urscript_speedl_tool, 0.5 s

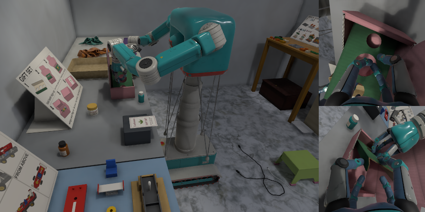R -197 474 1182, -19 51 -84, -98 -18 11, 55, tips 0 -31 121, 31 0 124, 0 36 123, -33 0 123. L -216 511 1090, -1 97 24, -22 24 -95, 60, tips 0 25 124, 7 0 122, 0 -49 111, -4 0 121. Base. Camera 1365, 1 54 84, 100 -3 0

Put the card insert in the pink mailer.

speedl(in_tool([0.000, 0.000, 0.000, 0.00, 0.00, 0.00]), a=5) # right
rq_move(152) # right
set_thumb([0.000, 0.000, 0.000]) # right
set_index([0.000, 0.000, 0.000]) # right
set_middle([0.000, 0.000, 0.000]) # right
set_ring([0.000, 0.000, 0.000]) # right
speedl(in_tool([0.000, 0.000, 0.000, 0.00, 0.00, 0.00]), a=5) # left
rq_move(91) # left
set_thumb([0.000, 0.039, 0.004]) # left
set_index([0.000, 0.000, 0.000]) # left
set_middle([0.000, 0.009, 0.007]) # left
set_ring([0.000, 0.000, 0.000]) # left
set_base([0.000, 0.000, 0.000])
